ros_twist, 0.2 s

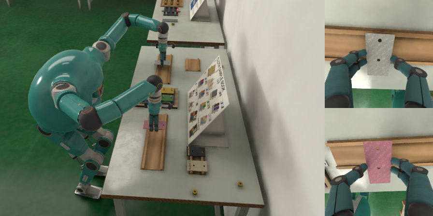R 527 -222 929, 0 0 -100, 13 -99 0, 51, tips 0 -34 145, 12 34 146, -12 34 146. L 443 409 899, 0 0 -100, 13 -99 0, 51, tips 0 34 145, 12 -34 147, -12 -34 147. Base. Camera 733 -1142 1813, -14 76 -64, 98 19 1

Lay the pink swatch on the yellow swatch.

right_twist: {linear: {x: -0.011, y: 0.200, z: 0.001}, angular: {x: 0.00, y: 0.00, z: 0.00}}
right_gripper: {position: 0.036}
right_thumb: {thumb_x: 0.000, thumb_y: 0.000, thumb_z: 0.000}
right_index: {index_x: 0.000, index_y: 0.000, index_z: 0.000}
right_middle: {middle_x: 0.000, middle_y: 0.000, middle_z: 0.000}
left_twist: {linear: {x: 0.000, y: 0.000, z: 0.000}, angular: {x: 0.00, y: 0.00, z: 0.00}}
left_gripper: {position: 0.036}
left_thumb: {thumb_x: 0.000, thumb_y: 0.000, thumb_z: 0.000}
left_index: {index_x: 0.000, index_y: 0.000, index_z: 0.000}
left_middle: {middle_x: 0.000, middle_y: 0.000, middle_z: 0.000}
cmd_vel: {linear: {x: 0.000, y: 0.000}, angular: {z: 0.00}}
